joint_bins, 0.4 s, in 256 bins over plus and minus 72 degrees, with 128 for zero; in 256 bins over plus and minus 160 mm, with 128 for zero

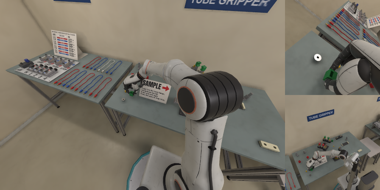R joints -37 23 96 29 54 -96, 473 471 54, 0 0 -100, -4 100 0, 11, tips 22 45 176, 22 91 178, 10 64 89, -14 60 80, -31 59 72. Torso joints 400. Base. Camera 14 188 643, 61 24 -76, 38 -93 0

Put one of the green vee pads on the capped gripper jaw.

134 106 147 122 111 166 0 128 128 128 128 128 128 128 128 128 128 128 128 128 128 128 128 128 128 128
